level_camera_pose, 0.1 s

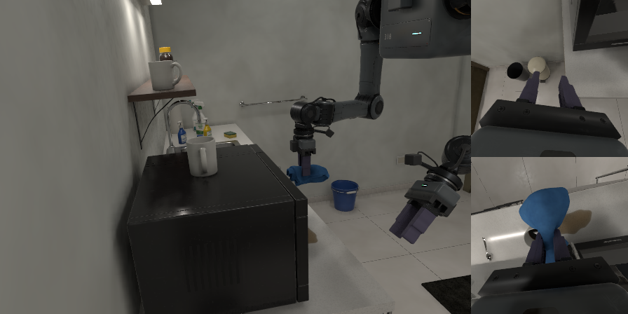R 213 411 1084, 0 100 0, 16 0 -99, 20. L 329 389 613, -67 70 -26, -3 31 95, 40. Base. Camera 1509, -2 30 95, 100 8 0
R553603521500600500516500401020 L582597403433570474497531595040 B500500500

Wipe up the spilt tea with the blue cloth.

R553603521500600500515500401012 B498528500
